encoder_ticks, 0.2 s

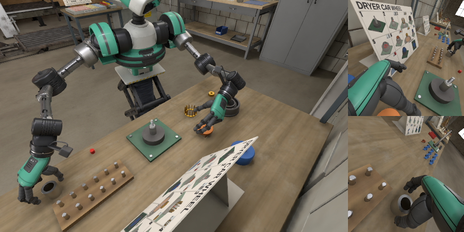R joints 52 68 -36 77 39 -80 66, 539 -602 904, 0 1 -100, 43 -90 -1, 68, tips 15 6 124, 24 89 125, 6 89 125, -10 40 66, -21 39 60. L joints 69 10 -34 58 83 -74 6, 613 -40 986, -43 -61 -67, -82 57 0, 96, tips 15 12 123, 24 -105 124, 6 -106 125, -10 -40 67, -21 -39 59. Torso joints 229. Base. Camera 985 -397 1471, -61 41 -68, 55 83 0
2640,2824,1642,2922,2495,1134,2795,68,15,6,124,24,89,125,6,89,125,-10,40,66,-21,39,60,2829,2162,1664,2706,2994,1207,2118,96,15,12,123,24,-105,124,6,-106,125,-10,-40,67,-21,-39,59,229,0,0,2048

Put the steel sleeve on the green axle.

2624,2823,1640,2920,2492,1149,2806,68,15,6,124,24,89,126,6,89,125,-10,40,65,-21,39,60,2829,2162,1664,2707,2994,1207,2118,96,15,12,123,24,-106,124,5,-106,125,-10,-40,66,-21,-39,59,229,0,0,2048
